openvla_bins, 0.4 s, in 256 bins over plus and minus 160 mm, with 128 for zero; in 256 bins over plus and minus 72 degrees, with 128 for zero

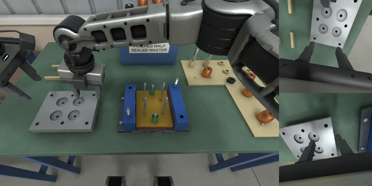R -174 4 436, -16 61 77, 99 9 14, 58. L -310 -18 365, 1 54 84, 0 84 -54, 58. Base. Head 0 52. Camera 420, 0 -62 -79

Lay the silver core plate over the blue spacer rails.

125 130 131 128 128 128 134 124 144 136 132 173 183 135 128 128 128 128 128
